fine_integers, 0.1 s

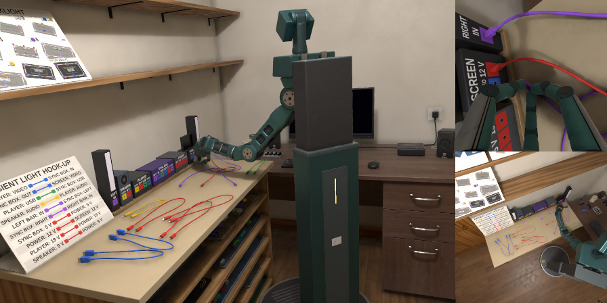R 684 265 854, 60 -4 -80, -80 6 -60, 9, tips 0 -20 152, 8 4 149, -8 5 149. Base. Camera -1304 861 1426, 90 -35 -25, -38 -92 -9
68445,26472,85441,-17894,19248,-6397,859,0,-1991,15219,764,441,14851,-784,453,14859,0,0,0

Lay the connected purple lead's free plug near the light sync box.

64421,28015,87731,-19241,17530,-5822,0,0,-1978,15303,208,167,14550,-207,166,14537,-1,-1,1
